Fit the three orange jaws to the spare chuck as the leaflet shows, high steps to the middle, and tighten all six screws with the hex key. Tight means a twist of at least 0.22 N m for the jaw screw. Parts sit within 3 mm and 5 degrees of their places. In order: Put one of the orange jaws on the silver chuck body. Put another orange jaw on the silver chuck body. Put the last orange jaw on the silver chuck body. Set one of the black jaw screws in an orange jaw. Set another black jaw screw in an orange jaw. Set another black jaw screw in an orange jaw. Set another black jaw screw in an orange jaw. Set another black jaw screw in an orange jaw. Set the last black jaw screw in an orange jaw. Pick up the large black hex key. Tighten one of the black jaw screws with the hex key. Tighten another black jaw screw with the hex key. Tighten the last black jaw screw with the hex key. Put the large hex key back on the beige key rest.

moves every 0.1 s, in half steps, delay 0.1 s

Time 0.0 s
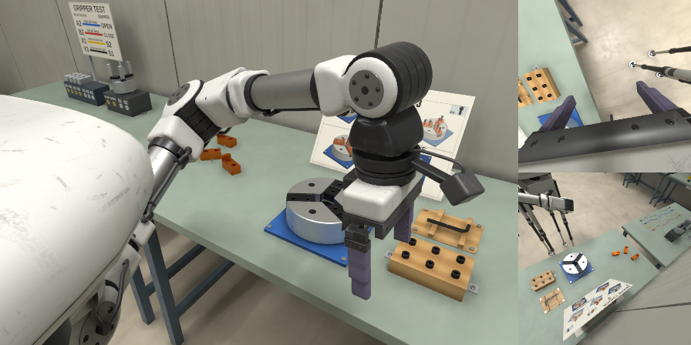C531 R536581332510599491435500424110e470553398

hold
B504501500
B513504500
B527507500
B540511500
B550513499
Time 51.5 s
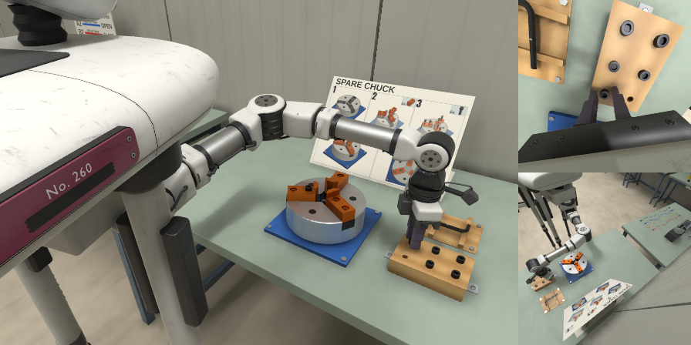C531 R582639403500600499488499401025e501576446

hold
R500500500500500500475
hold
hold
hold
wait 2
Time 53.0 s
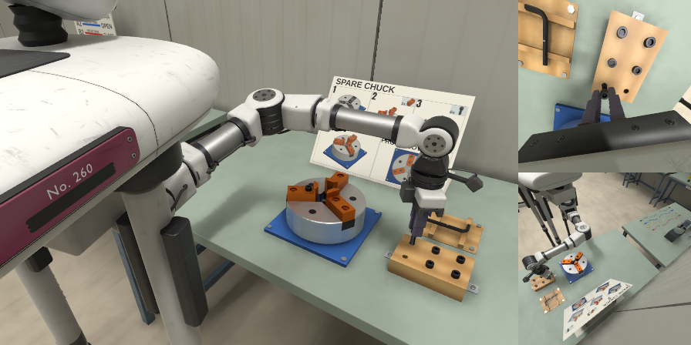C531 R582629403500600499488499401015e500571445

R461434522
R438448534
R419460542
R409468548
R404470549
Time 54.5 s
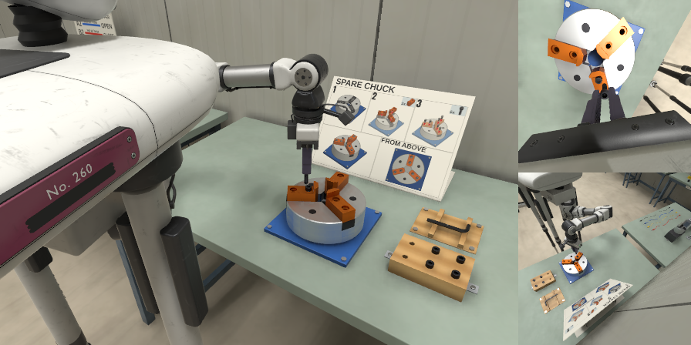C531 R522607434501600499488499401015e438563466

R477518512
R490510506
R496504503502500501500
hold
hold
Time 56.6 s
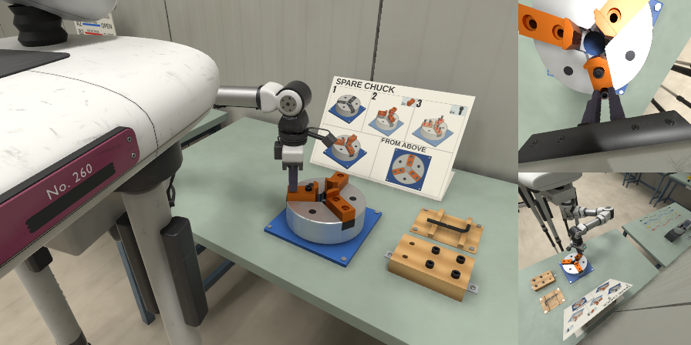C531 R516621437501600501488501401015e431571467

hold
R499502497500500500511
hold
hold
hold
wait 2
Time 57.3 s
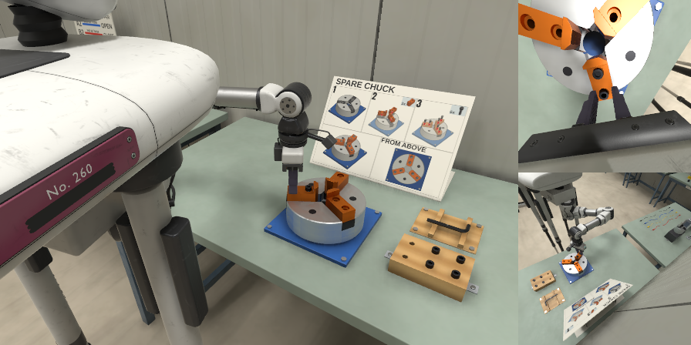C531 R516622437501600501488501401026e431571467

R499498502
R499490502
R502478501
R506462497500498500503
R514452492500494500504
R534458480500486500500
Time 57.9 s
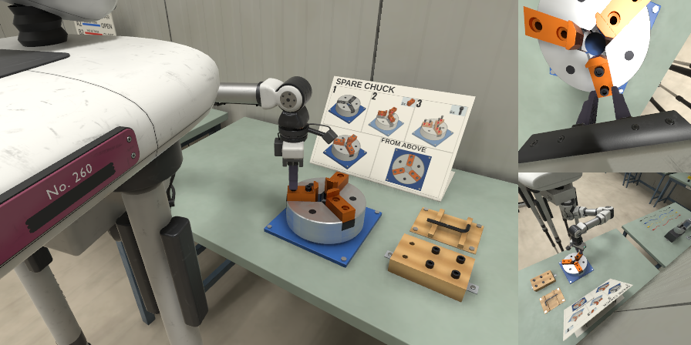C531 R517616436501600501490501401026e432567466

R556472469500476500506
R575490459500470500500e586476493
R585504454500466500500e597484490
R589516451500464500500
R590524449500464500500
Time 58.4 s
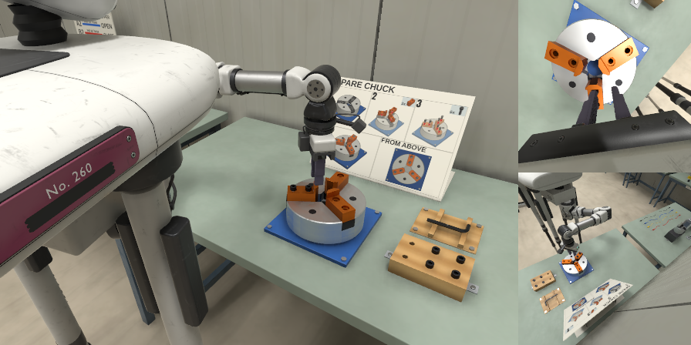C531 R535612427500600500514500401032e455561464

R590530449498464499500
R591534452499464497500
R591536452501464498500
R592534450501464498500
R592534450501464498500
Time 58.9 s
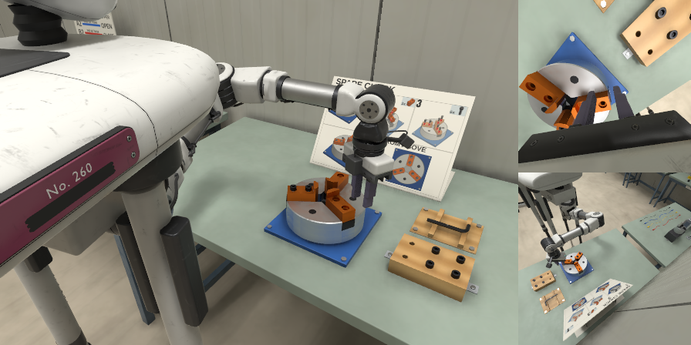C531 R559620414500600500546500411032e481561455

R589536451501464498500
R590536449499464497500
R589534451498464499500
R581530458500468500500
R569526463501474498500
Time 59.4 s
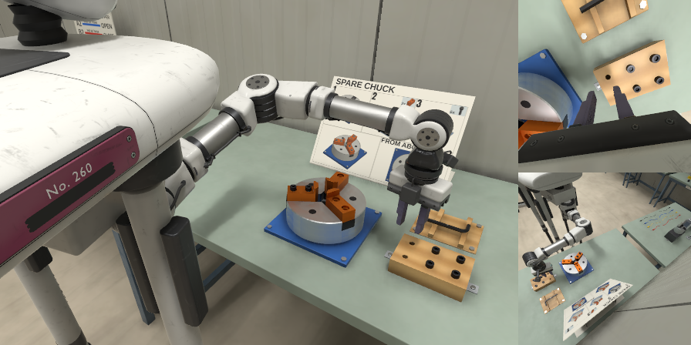C531 R582629400499600500573500431032e503566440

R549520474501480498500
R529512484501488498500
R515506494
hold
hold
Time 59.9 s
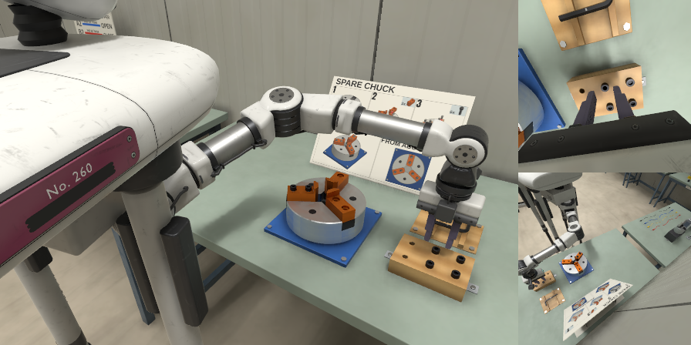C531 R592632395500600500581500441032e510569434

hold
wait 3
R500504500
R500510500498500499496
R500518500
R500522500500498500493
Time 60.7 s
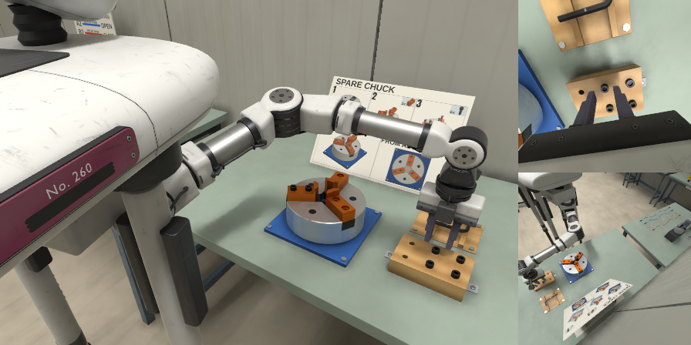C531 R592633395501600500580500441032e509569435

R498522499
R498520499499500502500
R500514500
R502508501
hold
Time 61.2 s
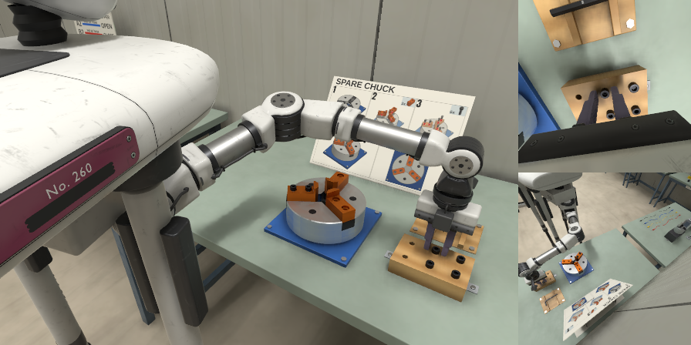C531 R592639395500600499581500441025e510572435

hold
R500500500501500498475
hold
R500500500500500500500
hold
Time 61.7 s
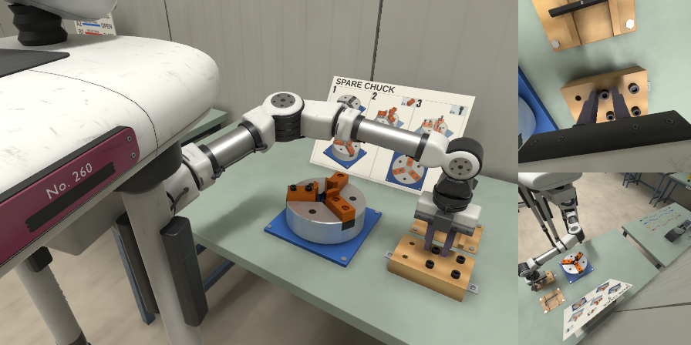C531 R592639395501600500581499441025e510572435

hold
hold
hold
hold
R500488500
R500472500
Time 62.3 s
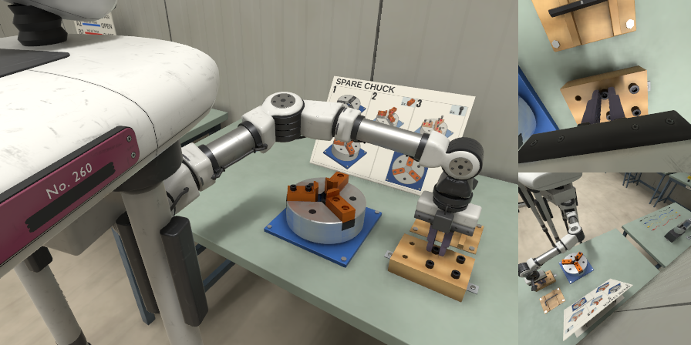C531 R592638395500600500581500441015e510571435

R500446500
R497428501
R494420506
R486426513
R469442531
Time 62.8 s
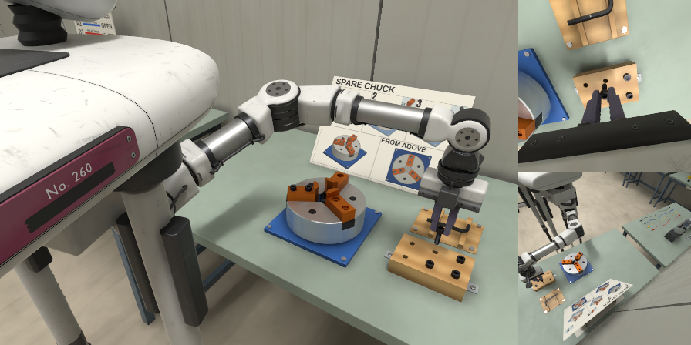C531 R591623396500600500581499441015e508565434

R450460548
R436478565
R427488574
R423490576e419496563
R423490576e416496556
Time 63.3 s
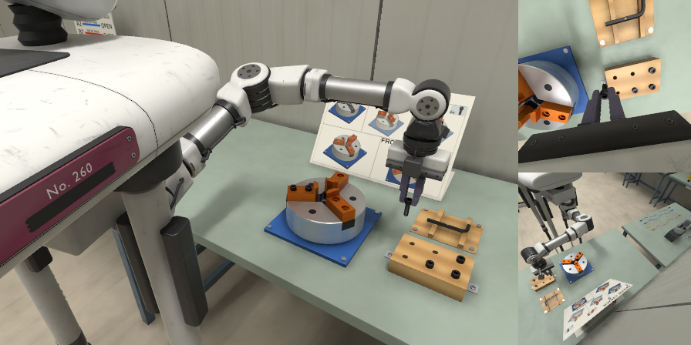C531 R574614413501600500581499441015e489558449

R423492576
R422490578
R422490578
R424492575
R431492567
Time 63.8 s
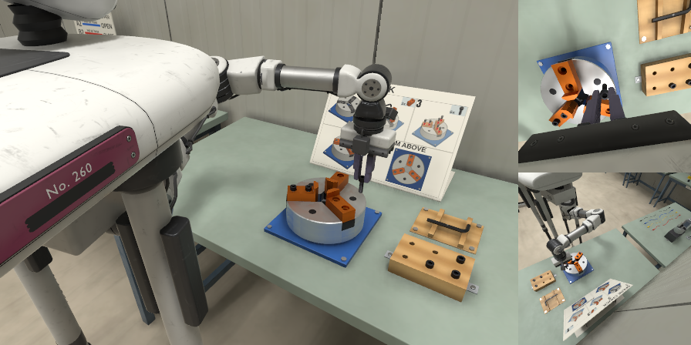C531 R555612432501600500581499441015e470556458

R441492556
R459494541
R476498526
R490500510
hold
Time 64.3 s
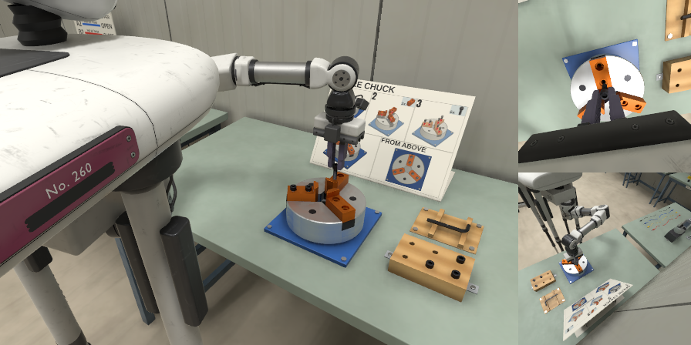C531 R543610443500600500581500441015e454556462

R500500500
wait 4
R500502500
R502506501
R502514501
R502518501
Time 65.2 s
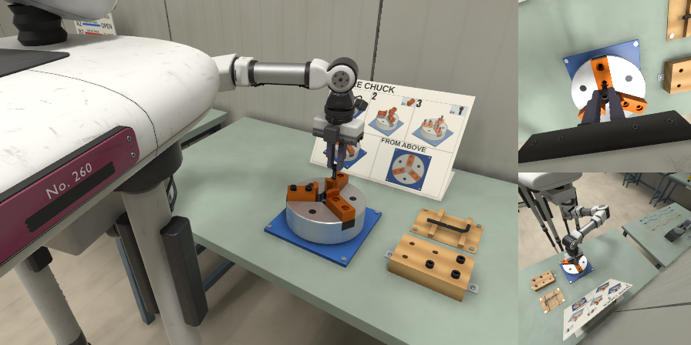C531 R544612443500600500581500441015e454557463

R501522503
R499526502
R500526500
R500526500
R500524500
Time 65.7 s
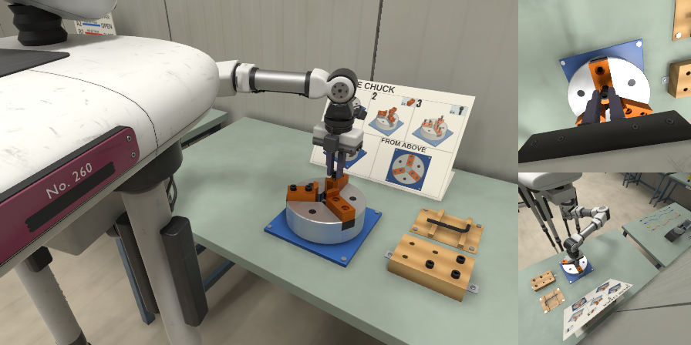C531 R544618444500600500581500441015e454559463

R500520500
R500512500
R500506500
hold
hold
R500502500500500500511
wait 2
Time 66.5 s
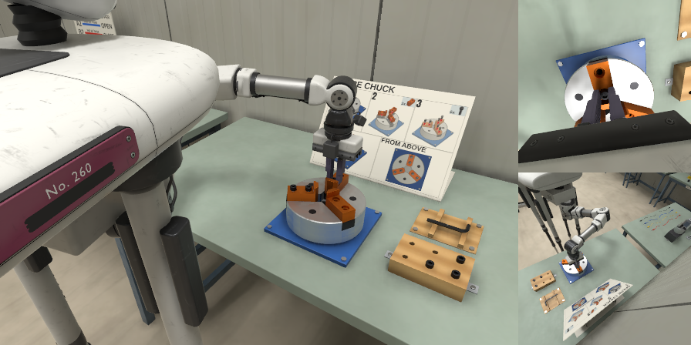C531 R544621444500600500581500441015e455561464

hold
hold
hold
R500496500
R500486500
R501472498
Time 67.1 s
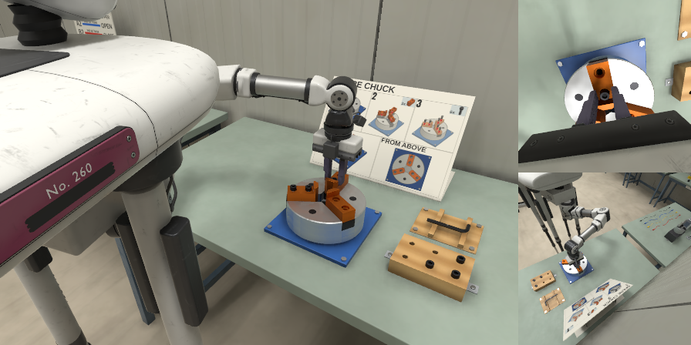C531 R544621444500600500581500441026e454560464

R505460496500500500503
R514462483
R526480462
R539500442
R551518430
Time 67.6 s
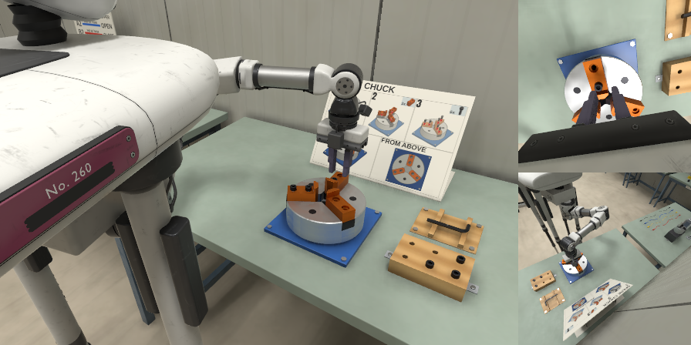C531 R546614440500600500581500441026e458557462

R555526421500500500504
R557530418
R557530418e579518473
R557530418
R557530418
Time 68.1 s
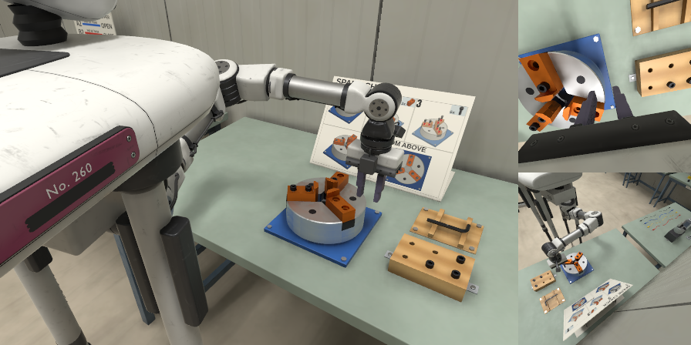C531 R562621417500600500581500441030e482560454

R557530418
R556530419
R556528419
R552526424
R546524434
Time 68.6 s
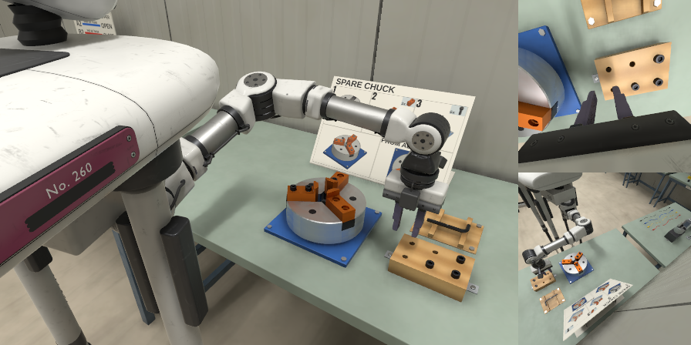C531 R577629395500600500581500441030e502565441

R534518451500500500503
R523512467
R512506482
hold
hold
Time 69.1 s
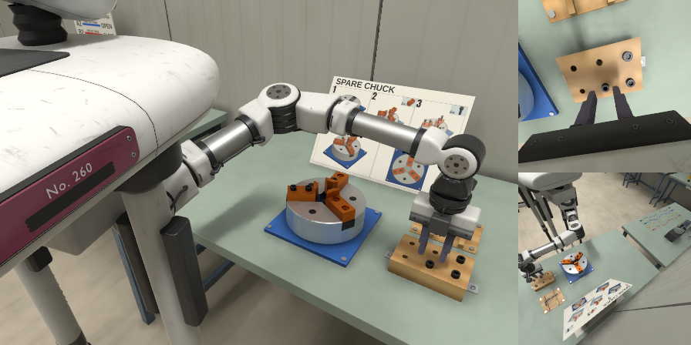C531 R584632385499600500581500441030e508567435

R500500500
hold
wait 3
R500504500500500500497
R500510500501500498495
R500518500
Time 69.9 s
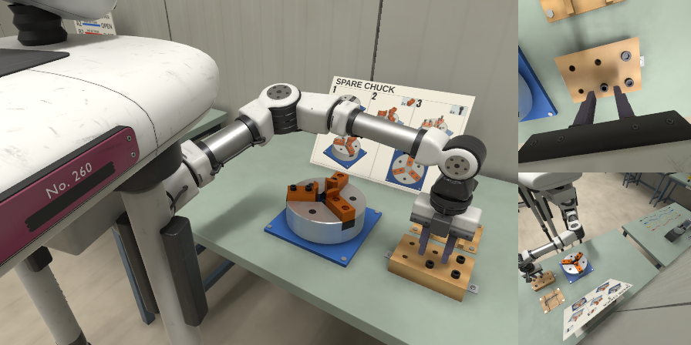C531 R584633385500600500581500441033e508567435

R499522502
R500522500
R500520500500500500496
R500514500
R500508500
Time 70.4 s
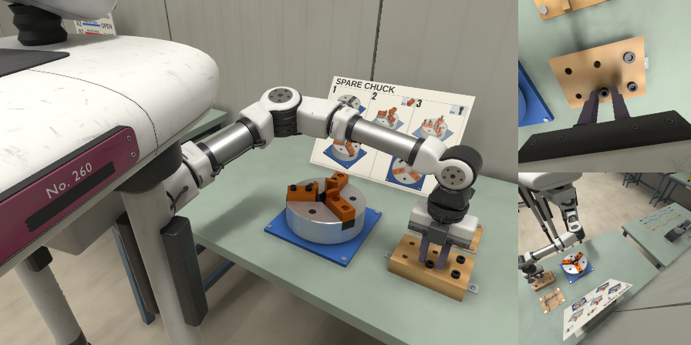C531 R584638385500600500581500441024e509570435

hold
hold
R500500500500500500476
hold
hold
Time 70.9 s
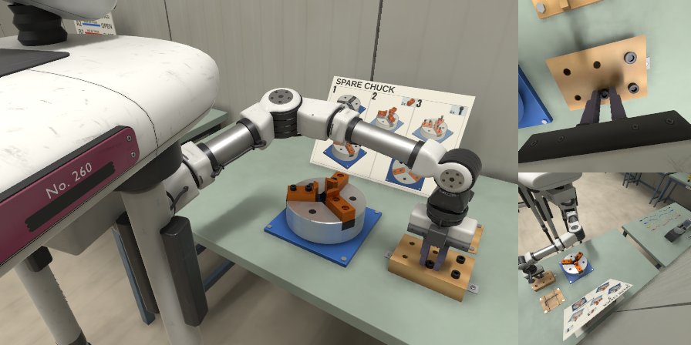C531 R584639385500600500581500441015e509570435

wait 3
R500488500
R500474500
R500450500
R499432502
R497422505
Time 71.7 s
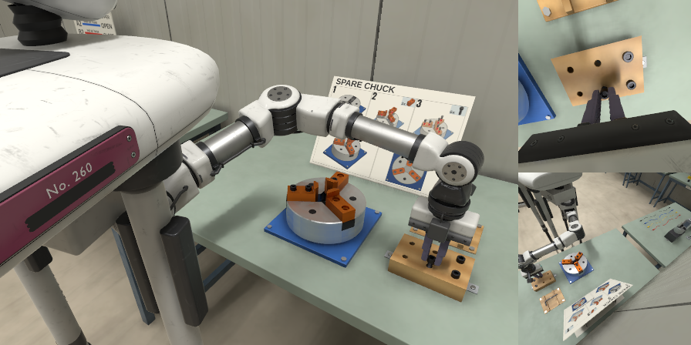C531 R584633385500600500581500441015e508567435

R492426514
R482438531
R474454552
R462470573
R455480585
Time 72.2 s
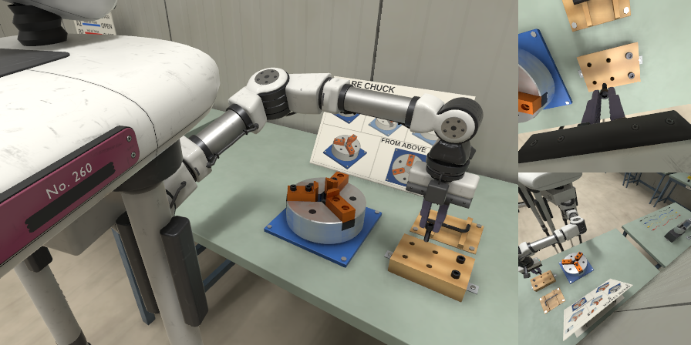C531 R580615394501600500581500441015e499558441

R451486592
R451488592
R451490592
R451492592
R449494591
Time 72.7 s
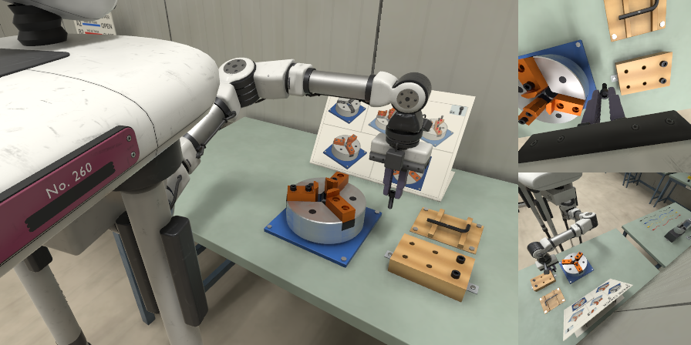C531 R568612415501600500581499441015e484556451

R449496591
R451496592e434510532
R454498591
R457500581
R463500566
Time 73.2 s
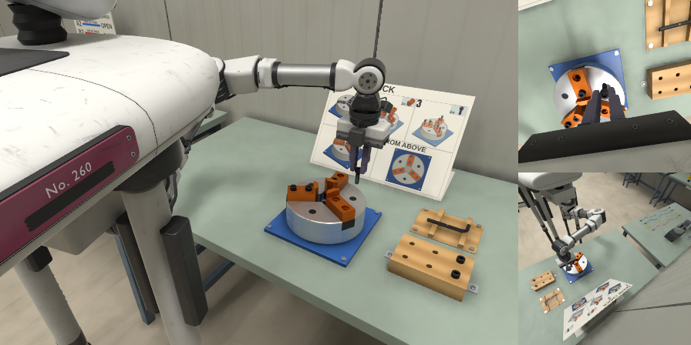C531 R554611442500600500581500441015e463558461

R474500547
R486500529
R494500515
hold
hold
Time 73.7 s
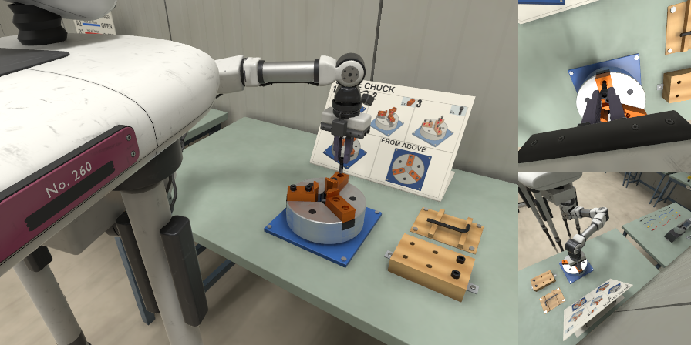C531 R549611451500600500581500441015e459558462

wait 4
R501502498
R501506498
R501512498
R498518499
R498522499
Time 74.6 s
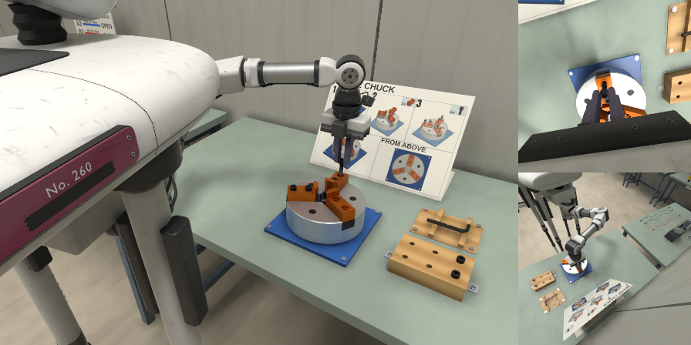C531 R549613451500600500581500441015e459559463

R500526500
R501526498
R501526498
R500522500
R499518502
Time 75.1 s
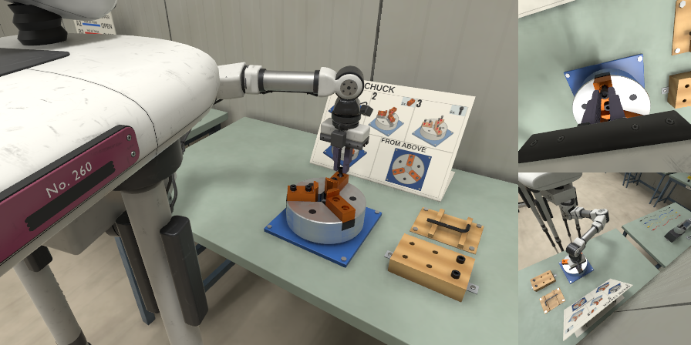C531 R549619451500600500581500441015e459562464

R500512500
R500508500
hold
hold
R501502498498502499511
hold
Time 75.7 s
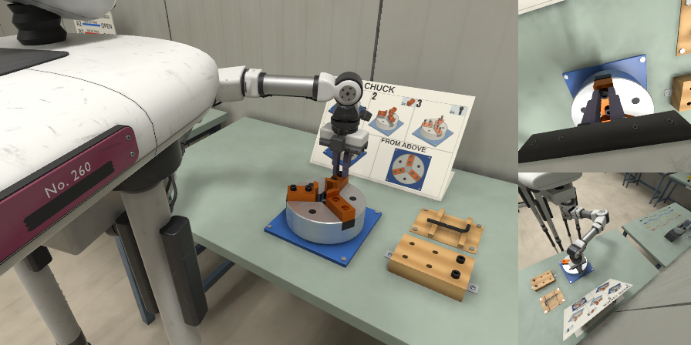C531 R549621451500600500581500441015e459563464

R501502498500500500500
hold
hold
hold
R500494500
R500486500
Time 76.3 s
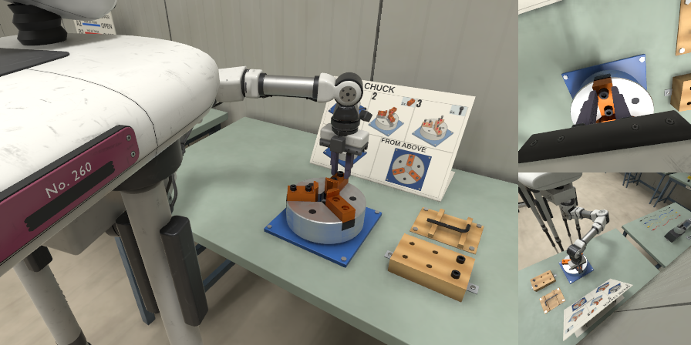C531 R549622451500600500580500441026e459563464

R501472498500500500503
R504460493500498500500
R514462478500490500500
R528478458500482500500
R540500437500474500500
